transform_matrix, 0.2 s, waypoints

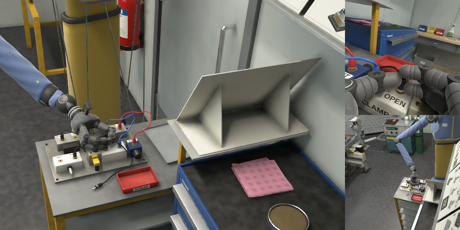R 811 -462 82, 98 11 -15, 13 -98 13, 0, tips 0 -13 159, 15 5 158, -15 13 161. Base. Camera 1937 -1088 1116, -63 52 -57, 60 80 6
matrix: 0.131 0.127 0.983 0.811 0.147 -0.983 0.108 -0.462 0.981 0.130 -0.147 0.082; gripper: 0.000; thumb: 0.000 -0.013 0.159; index: 0.015 0.005 0.158; middle: -0.015 0.013 0.161
base: 0.000 0.000 0.000

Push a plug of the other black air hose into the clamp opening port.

matrix: 0.128 0.127 0.984 0.811 0.144 -0.984 0.109 -0.462 0.981 0.127 -0.145 0.081; gripper: 0.024; thumb: 0.000 -0.025 0.159; index: 0.015 0.024 0.160; middle: -0.015 0.024 0.160
